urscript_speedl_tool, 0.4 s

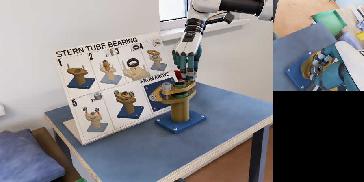R 156 239 746, -1 100 0, -57 -1 -82, 20, tips 15 28 124, 24 63 125, 6 63 125, -10 43 56, -22 42 51. Base. Camera 383, -3 34 94, 100 9 0

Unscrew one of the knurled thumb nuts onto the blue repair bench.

speedl(in_tool([-0.001, 0.001, 0.000, 0.01, -0.01, -0.72]), a=5)
rq_move(243)
set_thumb([0.000, 0.000, 0.000])
set_index([0.000, 0.000, 0.000])
set_middle([0.000, 0.000, 0.000])
set_ring([0.000, 0.000, 0.000])
set_little([0.000, 0.000, 0.000])
set_base([0.000, 0.000, 0.000])
